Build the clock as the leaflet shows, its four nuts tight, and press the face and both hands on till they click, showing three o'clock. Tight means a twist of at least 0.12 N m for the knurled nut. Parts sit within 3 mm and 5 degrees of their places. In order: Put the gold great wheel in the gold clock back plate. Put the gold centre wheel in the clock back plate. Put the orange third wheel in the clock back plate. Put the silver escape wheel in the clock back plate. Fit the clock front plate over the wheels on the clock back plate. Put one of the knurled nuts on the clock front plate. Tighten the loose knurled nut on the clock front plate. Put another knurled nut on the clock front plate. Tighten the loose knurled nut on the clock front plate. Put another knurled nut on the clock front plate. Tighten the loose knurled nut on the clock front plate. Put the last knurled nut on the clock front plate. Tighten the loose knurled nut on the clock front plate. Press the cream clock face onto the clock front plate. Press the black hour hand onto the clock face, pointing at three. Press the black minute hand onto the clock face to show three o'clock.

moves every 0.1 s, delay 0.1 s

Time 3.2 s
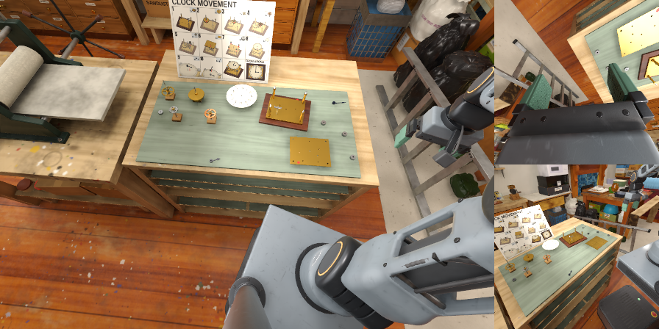C564 R608618318500600500408500539094e559534258

hold
B499500503
B495500512
B491500526
B486500538
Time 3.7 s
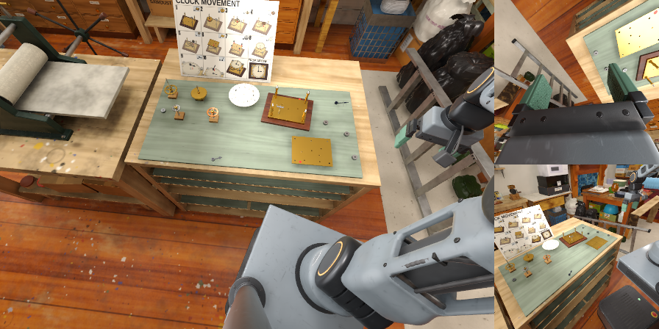C564 R608618318500600500408500539094e559534258

R499500500 B482499549
R499500500 B479499558
B477499565
B474498569
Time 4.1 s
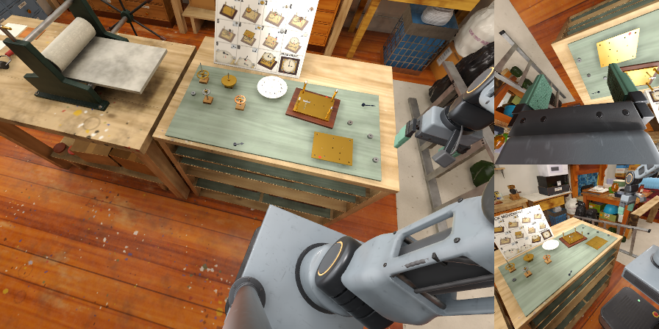C564 R608618319500600500408500539094e559534258

B472498574
B472498575
R500500500 B472498575
B473498573
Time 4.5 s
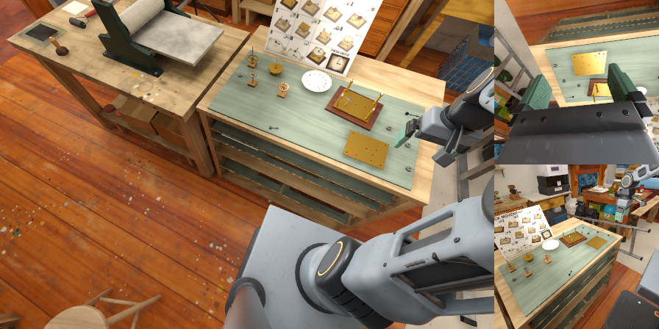C564 R608618319500600500408500539094e559534258

B475498568
B477498561
B480499552
B483499542
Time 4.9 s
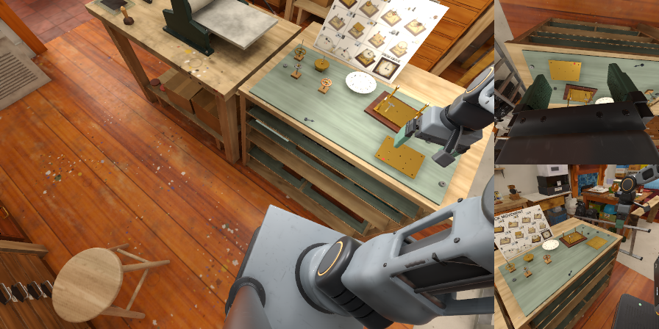C564 R608618319500600500408500539094e559534258

R501500500 B487499532
B492499521
B497500509
R501500500 B501500507
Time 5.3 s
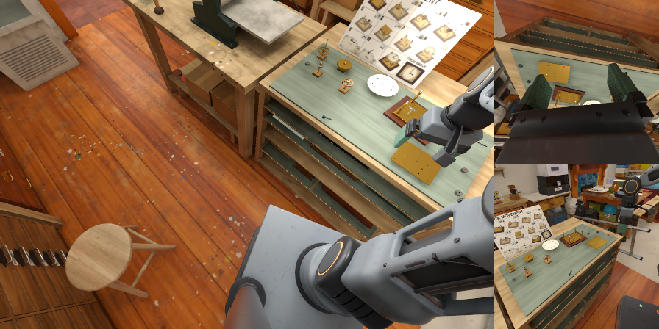C564 R608618319500600500408500539094e559534258

R501500500 B503500514
B505500527
B507500539
R499500501 B509500549
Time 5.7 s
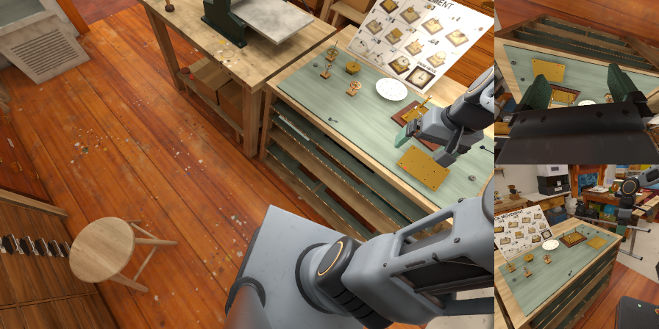C564 R608618318500600500408500539094e559534257

B510500557
B511500564
B513500570
B514501575
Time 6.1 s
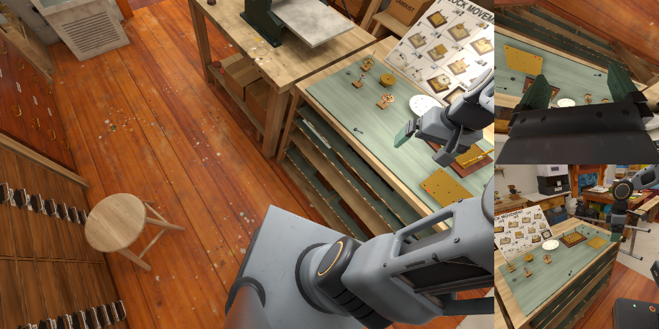C564 R608618319500600500408500539094e559534258

R500500501 B514501579
B514501580
B514501578
B514501576
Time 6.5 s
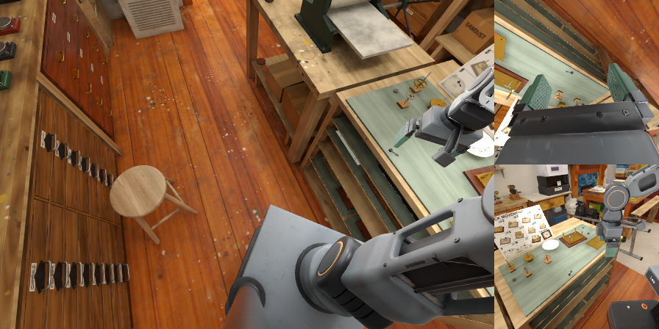C564 R608618319500600500408500539094e560534257

B513501573
B512501567
B511501559
B509500550
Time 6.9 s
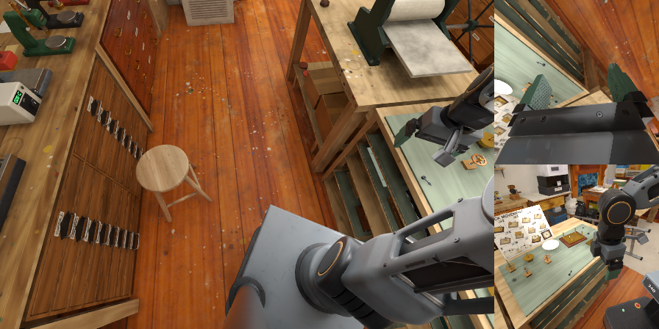C564 R608618319500600500408500539094e559534258

B507500541
R500500499 B506500531
B504500520
R501500500
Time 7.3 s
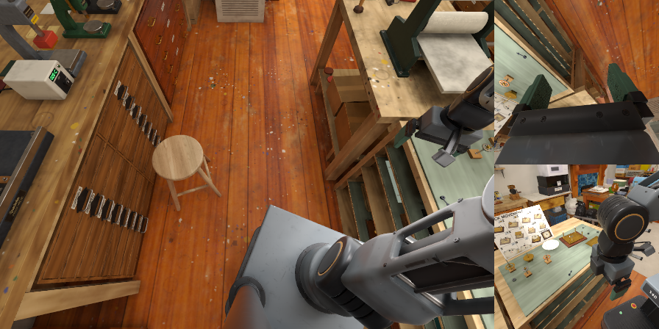C564 R608618319500600500408500539094e559534258

R501500499 B502500497
R501500499 B504500487
B506500479
B509500470
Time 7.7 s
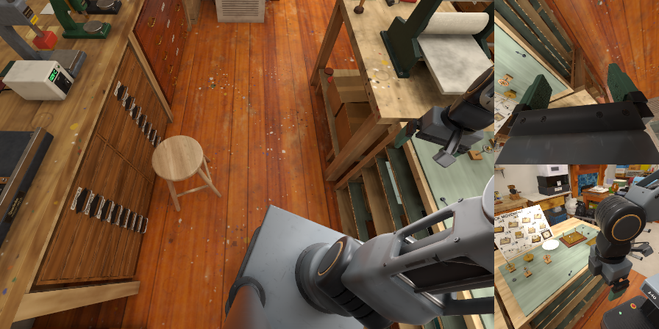C564 R608618318500600500408500539094e559534258

B512500463
R501500500 B515499456
B517499450
B519499444
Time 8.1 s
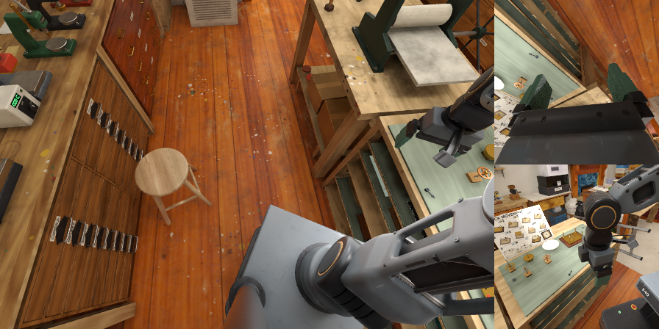C564 R609618318500600500408500539094e559534258

B521499438
B523499432
B524498428
R501500500 B526498424
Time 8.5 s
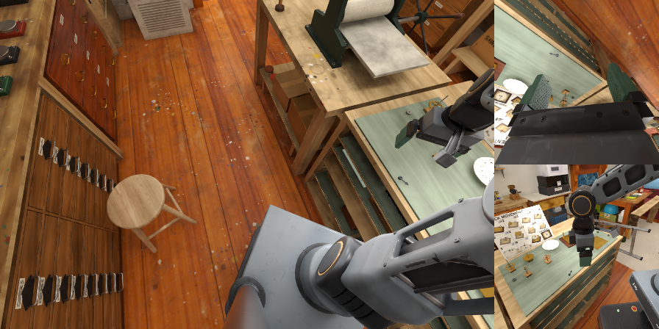C564 R609618318500600500408500539094e559534258

B527498423
B527498422
B527498420
B527498419
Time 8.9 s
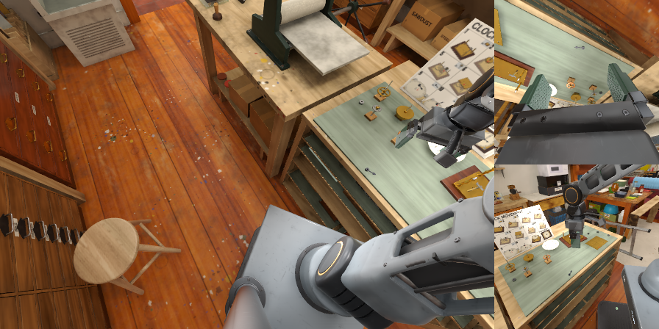C564 R609618318500600500408500539094e559534258

B527498421
B526498423
B525498425
B524498428
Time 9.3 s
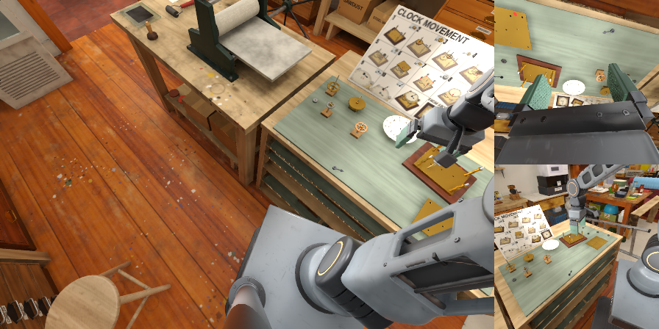C564 R609618318500600500408500539094e559534258

B523498434
B521498439
B518498445
B516499451
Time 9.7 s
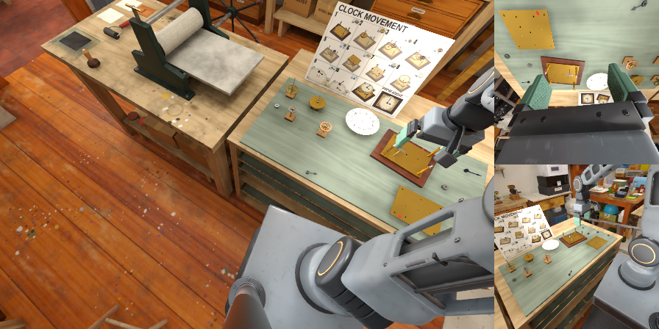C564 R609618318500600500408500539094e559534258

R499500500 B514499458
B512499465
B509499473
B506499481
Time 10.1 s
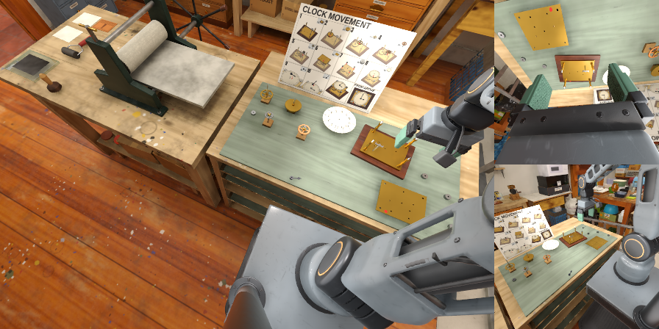C564 R608618318500600500408500539094e559534258

B503499489
R499500500
hold
hold
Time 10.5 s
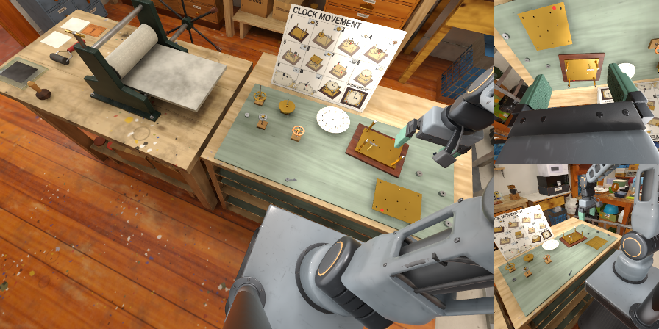C564 R608618318500600500408500539094e559534258

hold
R500499509500498500460 B500500500
R500499521500496500460
R499500534500494500460
R496502544500492500500
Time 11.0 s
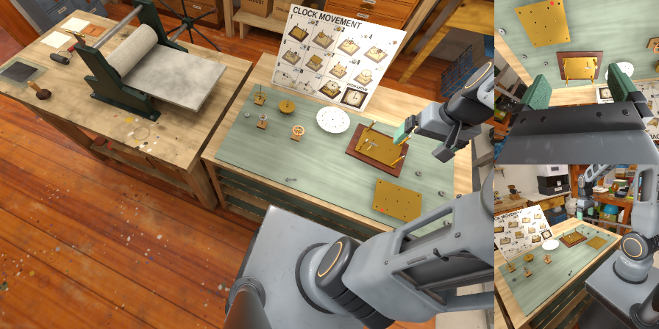C564 R608618325500600500406500535094e562536263

R492505552500491500500
R488508557501490500460
R483510557501490500460
R480512555501490500460
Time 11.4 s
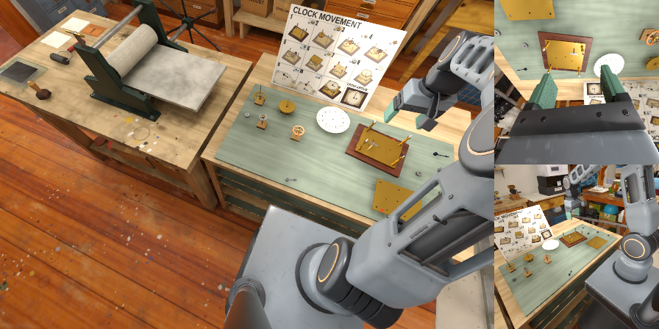C564 R604621348500600500402500521064e566542280

R476514553501490500463
R472516550500490500500
R468518547501490500500
R465520545501490500500
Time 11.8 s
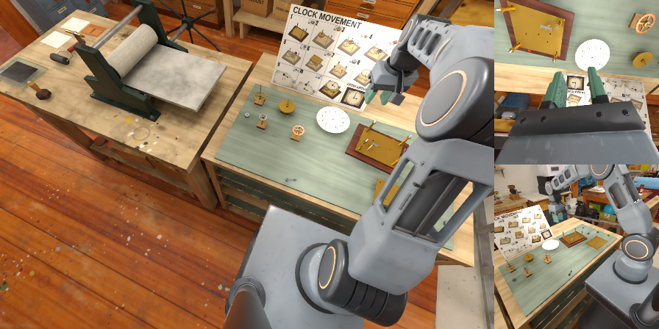C564 R593627371500600499400500506028e565553296

R462521542501491500500
R460522539501491500500
R457523535501490500500
R455525532500490500500
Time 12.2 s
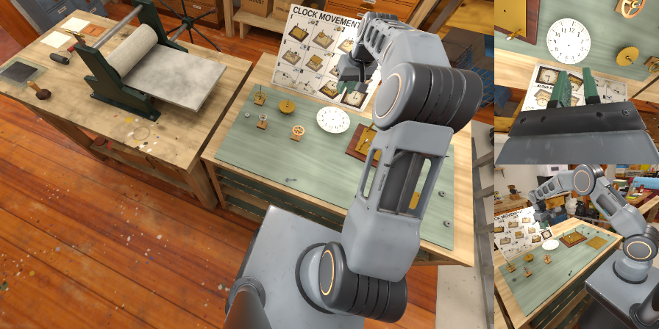C564 R576637389500600500400500491022e559566309

R453526528500491500500
R452527524501491501500
R454525519501492501500
R458524515501493500500
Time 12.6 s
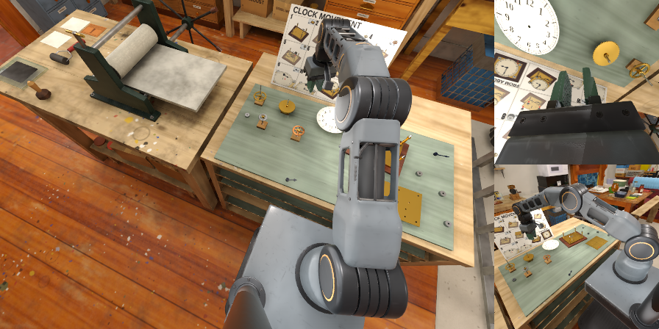C564 R555648400500600500403500477022e551581318

R467520510501494500500
R478514506500496500500
R489507502500498500500
hold
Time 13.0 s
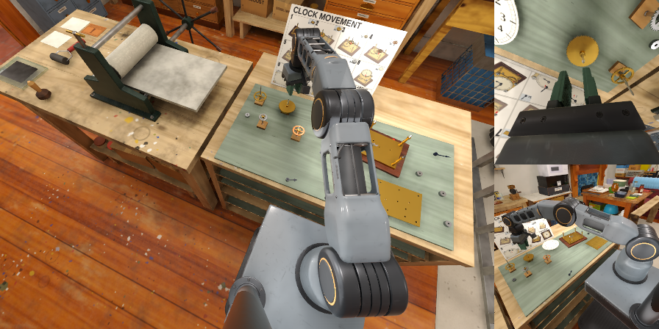C564 R542656404500600499405500470022e545589321

R500499500
hold
R500501500
R499509496
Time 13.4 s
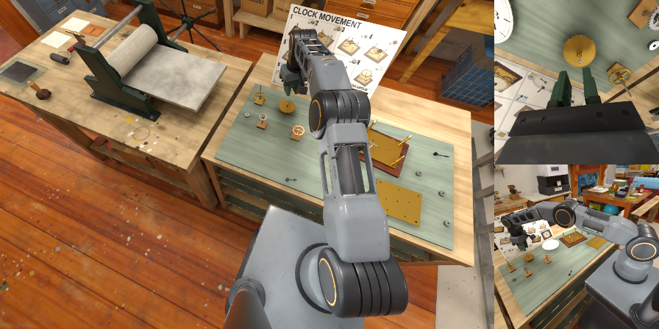C564 R542656404500600500405500470022e545589321

R497518493500500501500
R497522494
R499522497
R500521499
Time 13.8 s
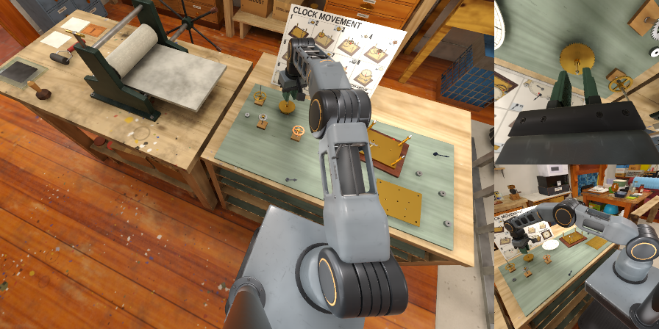C564 R541664402500600500405499470022e545589321

R500518499
R500511500
hold
hold
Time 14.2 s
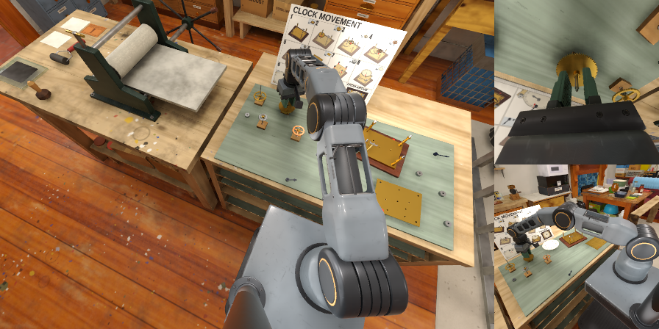C564 R541670402499600500405499470022e545592322

R500499500500500500478
hold
hold
hold
hold
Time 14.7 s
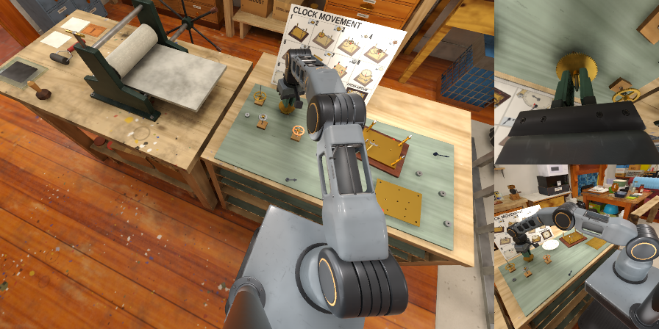C564 R541670402499600500405499470006e545592322

hold
R500499500
R500492500
R500484500
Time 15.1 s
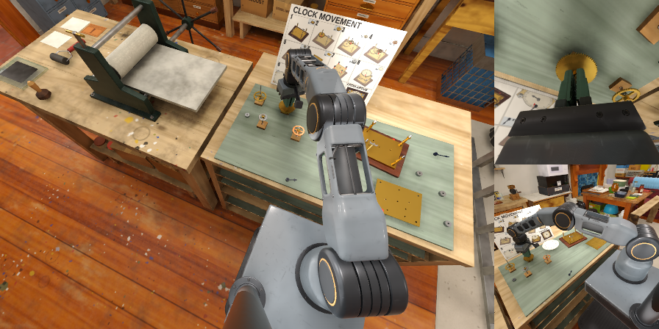C564 R541669402499600500405499470005e545591321

R500481499
R500482500
R500489500
hold
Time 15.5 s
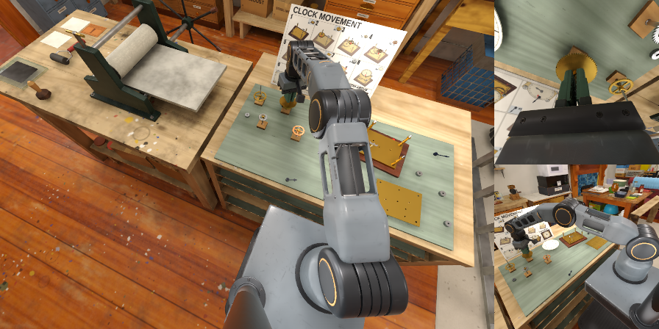C564 R541662402499600500405500470005e545587320

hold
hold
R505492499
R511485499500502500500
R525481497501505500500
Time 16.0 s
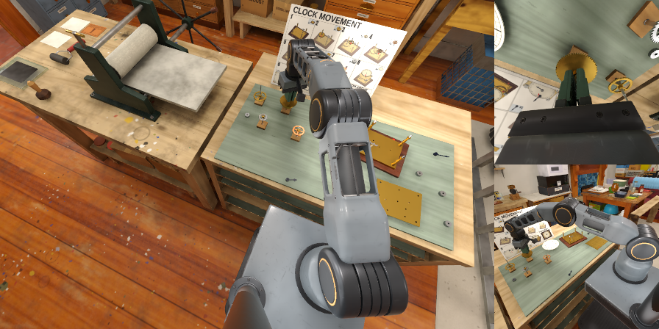C564 R542660401500600500405500470005e546585320

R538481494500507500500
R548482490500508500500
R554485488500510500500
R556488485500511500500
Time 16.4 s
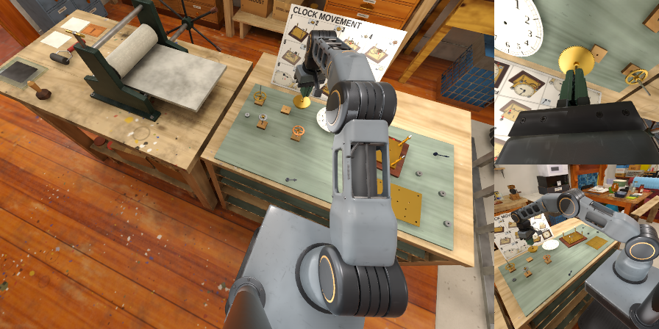C564 R560652398499600501402500481000e556577316

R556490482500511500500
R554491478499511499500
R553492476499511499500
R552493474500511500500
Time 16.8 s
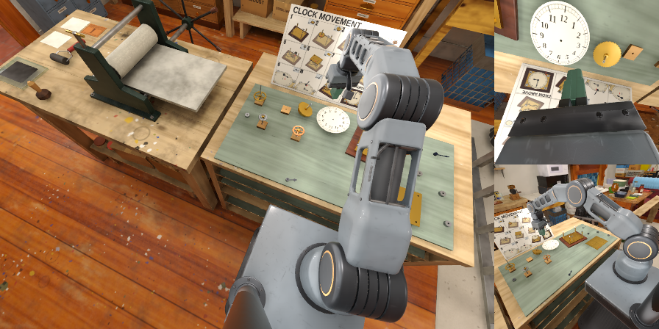C564 R582648391500600501400500496000e564571312

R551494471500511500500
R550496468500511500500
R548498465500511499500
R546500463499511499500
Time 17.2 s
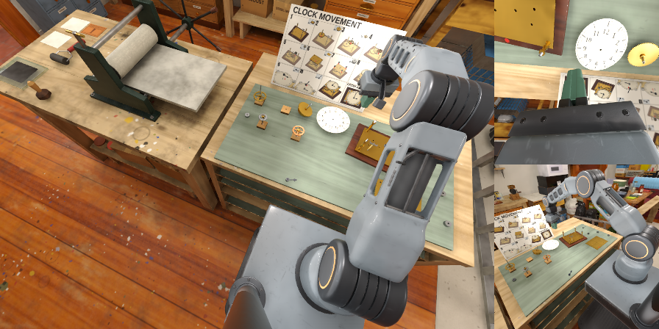C564 R607645376500600501401499515000e576564303

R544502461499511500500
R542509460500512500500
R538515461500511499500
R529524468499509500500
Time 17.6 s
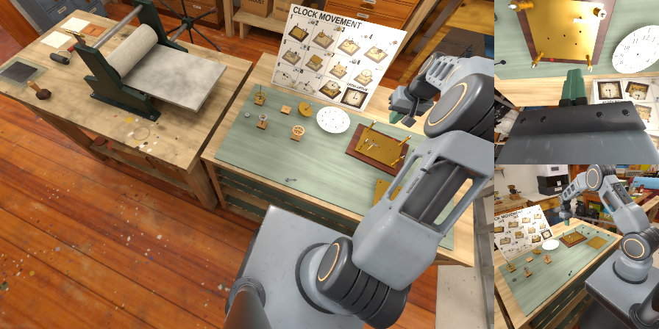C564 R626648359500600501405500533000e584561295

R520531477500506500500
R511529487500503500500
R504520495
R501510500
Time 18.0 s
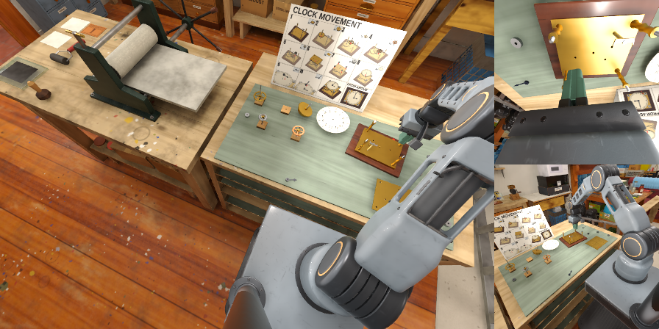C564 R634660350500600501408499540000e589564295

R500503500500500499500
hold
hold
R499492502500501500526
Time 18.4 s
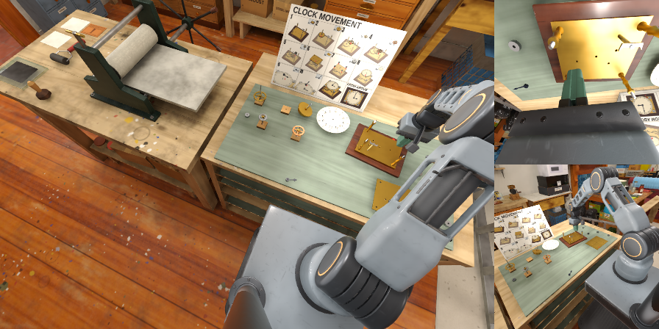C564 R634662350501600501408500540000e589564295

R496483505500504501500
R485479516501511503500
R473482528502519506500
R463489537501525508500
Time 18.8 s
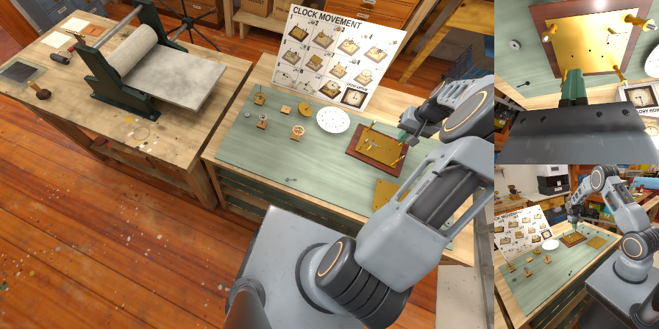C564 R629655355497600502414497551007e585563296

R457497541500528509500
R453503541500529510500
R450506540499530511500
R448507537497529511500
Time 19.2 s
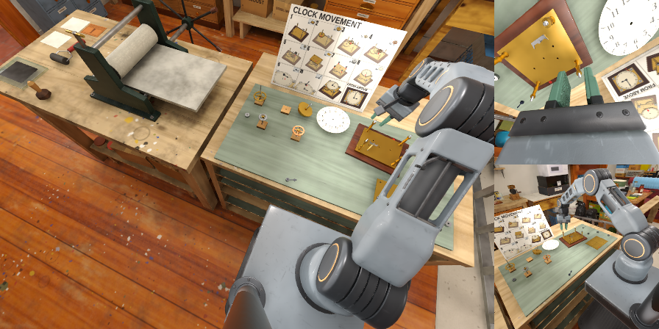C564 R610654373485599506444487582026e580568304

R447508534496528511500
R446509531494527512500
R445510528493527512500
R446510525492525511500
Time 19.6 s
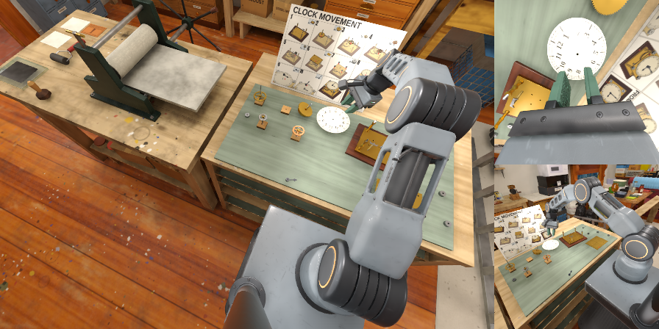C564 R586657387471595507486488598026e572576312

R450509521492522510500
R460507515493517508500
R472506509495511506500
R486504504498506503500
